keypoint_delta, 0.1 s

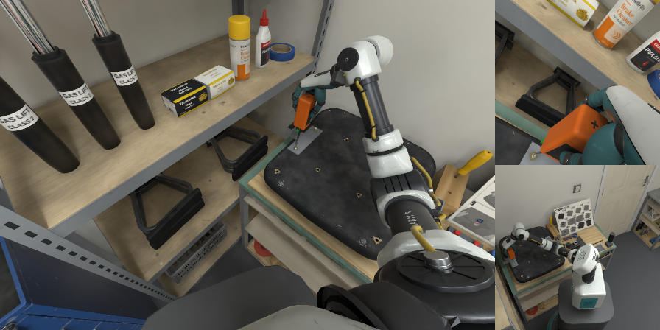R 182 404 547, -4 100 0, -74 -3 67, 36, tips 16 20 124, 24 70 125, 7 70 126, -10 43 55, -22 42 51. Base. Head -20 50. Camera 677, 0 78 63, 100 0 0

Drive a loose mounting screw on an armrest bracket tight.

R500501500489499510511500490t504535488i498481494m499484494r500499501l500500500 B500500500
